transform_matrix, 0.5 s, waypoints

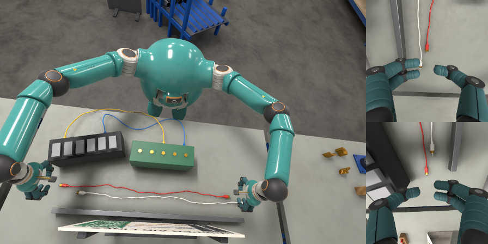R 617 -427 165, 0 0 -100, 100 0 0, 23, tips 0 -21 129, 12 20 131, -12 20 131. L 614 333 164, -1 0 -100, -100 -1 1, 23, tips 0 21 130, 12 -20 131, -12 -20 131. Base. Camera 691 -41 924, -45 13 -88, -5 98 17
right matrix: 0.003 1.000 -0.003 0.617 1.000 -0.003 -0.004 -0.427 -0.004 -0.003 -1.000 0.165; gripper: 0.023; thumb: 0.000 -0.021 0.129; index: 0.012 0.020 0.131; middle: -0.012 0.020 0.131
left matrix: 0.011 -1.000 -0.006 0.614 -1.000 -0.011 -0.002 0.333 0.002 0.006 -1.000 0.164; gripper: 0.023; thumb: 0.000 0.021 0.130; index: 0.012 -0.020 0.131; middle: -0.012 -0.020 0.131
base: 0.000 0.000 0.000

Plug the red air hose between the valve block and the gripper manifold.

right matrix: 0.003 1.000 0.001 0.614 1.000 -0.003 -0.001 -0.429 -0.001 0.002 -1.000 0.166; gripper: 0.024; thumb: 0.000 -0.021 0.131; index: 0.012 0.019 0.130; middle: -0.012 0.019 0.131
left matrix: 0.011 -1.000 -0.002 0.610 -1.000 -0.011 0.001 0.330 -0.001 0.002 -1.000 0.167; gripper: 0.024; index: 0.012 -0.021 0.130; middle: -0.012 -0.019 0.130
base: -0.002 -0.001 -0.001
